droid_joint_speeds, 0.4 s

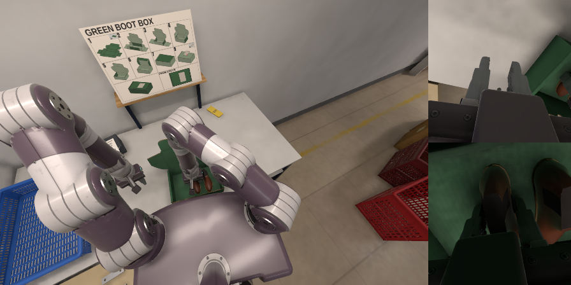R joints -43 62 2 117 2 -2 38, 299 35 17, 0 0 -100, 7 -100 0, 43. L joints 19 27 14 136 1 3 0, 296 273 147, 0 0 -100, 35 -94 0, 28. Torso joints 777. Base. Head -11 57. Camera 11 -12 840, 53 -11 -84, -20 -98 0

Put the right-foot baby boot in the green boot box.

[0.00, 0.00, 0.00, 0.00, 0.02, 0.01, -0.01, 0.35, 0.18, 0.13, -0.07, -0.21, -0.03, 0.15, -0.66, 0.30, 0.000, 0.000, 0.000, 0.000, 0.00, 0.00]
